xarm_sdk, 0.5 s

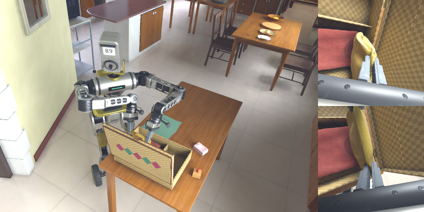R 415 -15 224, 49 -24 -84, 50 -71 50, 6. L 523 62 225, 26 -43 -86, 50 -71 50, 7. Base. Camera 1478 -411 1287, -70 39 -60, 43 90 8
right.set_servo_cartesian([414.9, -15.3, 224.2, 149.2, -13.3, 42.8])
right.set_gripper_position(50)
left.set_servo_cartesian([522.6, 61.6, 225.2, 149.9, 1.6, 34.4])
left.set_gripper_position(56)
base.move(0.0, 0.0, 0.0)

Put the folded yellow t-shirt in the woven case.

right.set_servo_cartesian([386.2, 24.6, 193.9, 149.2, -13.3, 42.9])
right.set_gripper_position(33)
left.set_servo_cartesian([493.8, 101.1, 194.1, 149.9, 1.7, 34.4])
left.set_gripper_position(37)
base.move(-0.1, 0.0, 0.0)
